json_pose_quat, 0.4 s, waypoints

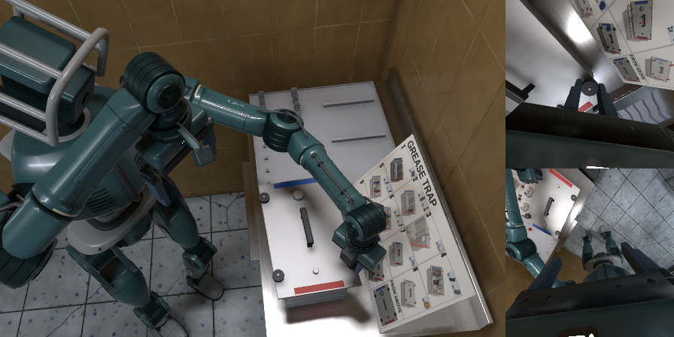R 351 28 562, 0 0 -100, 0 -100 0, 110. L 617 211 167, 0 -1 -100, 99 -17 0, 28. Base. Camera 706 -197 1144, -38 42 -83, 80 59 -7
{"right": {"position": [0.351, 0.028, 0.562], "rotation": [0.001, -1.000, 0.000, 0.000], "gripper": 0.110}, "left": {"position": [0.617, 0.211, 0.167], "rotation": [0.003, 0.765, 0.644, -0.001], "gripper": 0.028}, "base": [0.000, 0.000, 0.000]}

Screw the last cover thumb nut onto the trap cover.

{"right": {"position": [0.351, 0.029, 0.562]}, "left": {"position": [0.617, 0.211, 0.165], "rotation": [0.005, 0.962, 0.273, 0.000], "gripper": 0.024}}
